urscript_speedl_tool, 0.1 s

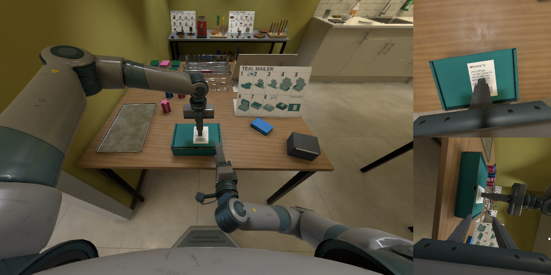R 47 488 328, -8 24 97, -2 -97 24, 60. L -33 525 467, 0 100 0, 100 0 1, 0. Base. Head 0 50. Camera 1400, 0 77 64, 100 0 0

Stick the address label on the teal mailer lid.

speedl(in_tool([0.000, 0.000, 0.000, 0.00, 0.00, 0.00]), a=5) # right
rq_move(135) # right
speedl(in_tool([-0.081, 0.003, -0.010, 0.00, 0.00, 0.00]), a=5) # left
rq_move(255) # left
set_base([0.000, 0.000, 0.00])
set_head([0.00, 0.00])
